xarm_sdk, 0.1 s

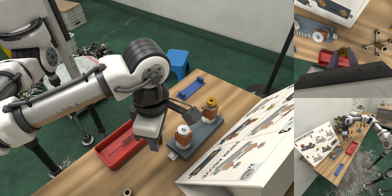R 691 6 118, 0 1 -100, 35 -94 -1, 27. Camera 870 -199 527, -48 53 -70, 80 60 -10
arm.set_servo_cartesian([691.4, 5.9, 117.5, -179.7, -0.3, 20.7])
arm.set_gripper_position(208)

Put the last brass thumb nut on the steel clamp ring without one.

arm.set_servo_cartesian([697.6, 24.0, 125.5, -179.7, -0.3, 30.2])
arm.set_gripper_position(138)
